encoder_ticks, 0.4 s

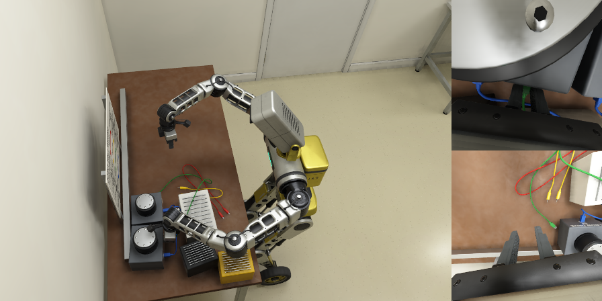R joints 114 31 -105 71 -70 94 27, 529 -196 263, 0 0 -100, -19 98 0, 30. L joints 83 28 -94 68 -99 74 -143, 581 172 55, 16 -1 -99, -9 -100 0, 14. Torso joints 407. Base. Camera 508 894 1704, -13 -57 -81, -99 16 5
3346,2402,848,2861,1254,3120,2358,30,2994,2368,977,2824,927,2884,416,14,407,0,0,2048

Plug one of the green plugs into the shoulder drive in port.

3344,2400,848,2857,1254,3120,2356,30,2994,2349,980,2788,935,2890,397,0,407,0,0,2048
